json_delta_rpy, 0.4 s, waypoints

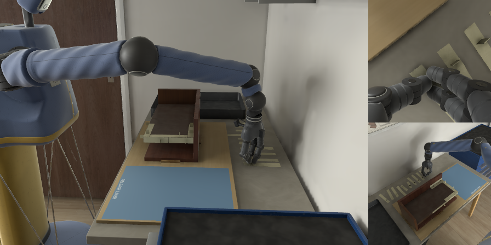R 998 -181 30, 1 18 -98, 65 75 14, 0, tips 0 -8 175, 15 5 178, -15 7 179. Base. Camera 815 -1462 649, -6 94 -34, 100 7 0

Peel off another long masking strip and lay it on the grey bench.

{"arm": {"position": {"x": 0.0, "y": 0.0, "z": 0.1}, "grip": 0.17, "thumb": {"thumb_x": 0.0, "thumb_y": -17.2, "thumb_z": 1.1}, "index": {"index_x": 0.0, "index_y": 18.8, "index_z": 0.1}, "middle": {"middle_x": 0.0, "middle_y": 17.9, "middle_z": -1.1}}, "base": {"forward": 0.0, "left": 0.1, "turn_left": 0.0}}
